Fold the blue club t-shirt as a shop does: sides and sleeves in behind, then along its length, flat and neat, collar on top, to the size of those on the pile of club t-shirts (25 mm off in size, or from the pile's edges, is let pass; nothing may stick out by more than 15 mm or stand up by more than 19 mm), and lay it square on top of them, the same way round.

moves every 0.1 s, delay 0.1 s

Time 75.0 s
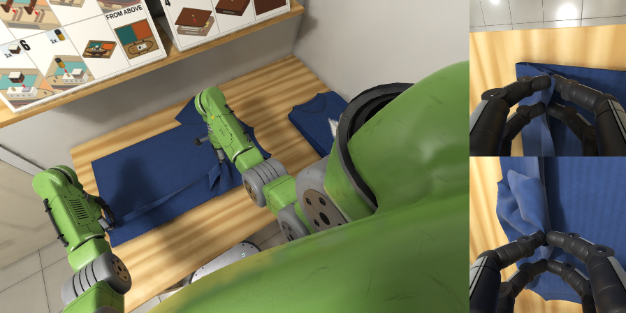C563 R493693352514595473457530585000t518491644i518506644m482504643r482494643e522628299 L391700291513596474457529586000t518509645i518496642m482491644r482507643e432632246

R495510510500500500500 L496504507
L499500501
R501499498
hold
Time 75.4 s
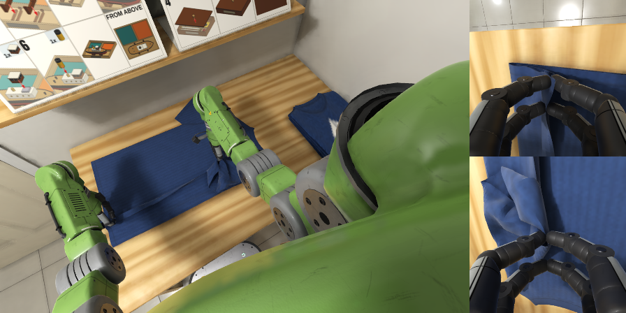C563 R491697355514595472458531585000t518491644i518506644m482504643r482494643e519627304 L390702293514595472458531585000t518509645i518496642m482491644r482506643e429630250

L501499499
hold
hold
hold
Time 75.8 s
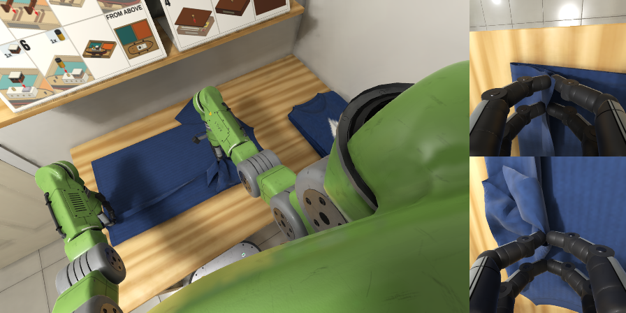C563 R491697355514595473457530585000t518491644i518506644m482504643r482494643e519627305 L390702293514595472457531585000t518509645i518496642m482491644r482507643e428630251

hold
hold
R500507500 L501504499
R499515502 L500510501
